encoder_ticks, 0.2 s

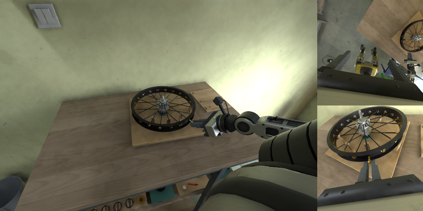R joints 111 127 -141 120 69 -16 -9, 332 -441 68, 80 11 -59, 13 -99 0, 9. L joints 135 12 -91 64 -52 115 -120, 401 48 510, 0 0 -100, 0 -100 0, 110. Torso joints 485. Base. Head -39 39. Camera 106 -54 509, 60 -49 -63, -63 -77 0
3316,3489,445,3417,2829,1867,1941,9,3582,2181,1010,2775,1460,3353,688,110,485,0,0,2048,1601,2492

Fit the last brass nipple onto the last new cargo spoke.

3335,3486,438,3415,2814,1856,1957,0,3582,2181,1010,2775,1460,3353,688,110,485,0,0,2048,1602,2492
